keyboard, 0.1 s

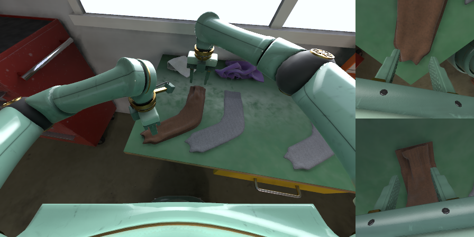R 94 398 461, 0 100 0, 98 0 -19, 53. L -92 398 228, 0 100 0, 39 0 -92, 50. Base. Head 0 57. Camera 1279, 0 84 54, 100 0 0

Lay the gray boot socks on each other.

R> d15 f1 s3 x6 L> d15 f1 s3 z7
